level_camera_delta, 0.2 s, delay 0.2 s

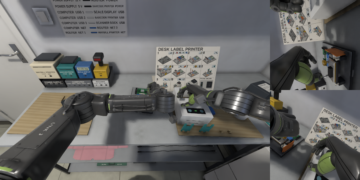R 227 409 357, -26 94 23, -7 -26 96, 29, tips 15 25 125, 23 69 125, 6 69 125, -10 40 66, -22 39 59. L 61 440 421, -59 66 46, -62 0 -79, 18, tips 15 -24 125, 15 -70 126, 6 -43 74, -10 -40 66, -22 -39 60. Base. Head 0 43. Camera 1380, 0 69 73, 100 0 0

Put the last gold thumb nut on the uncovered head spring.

R499500500500500500500t500500500i500500500m500499500r500500500l500500500 L422488475488483481522t499515500i500486500m500500500r500499500l500500500 B500500500
